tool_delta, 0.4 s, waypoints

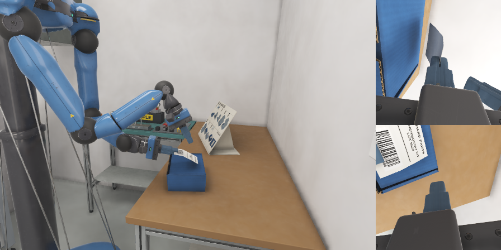R 17 290 879, 47 88 0, 88 -47 2, 0. L -45 366 940, 99 15 2, 15 -99 0, 0. Base. Camera 507, 1 25 97, 100 -3 0

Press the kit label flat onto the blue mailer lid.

R532505531 L501486514500500500499 B500500500
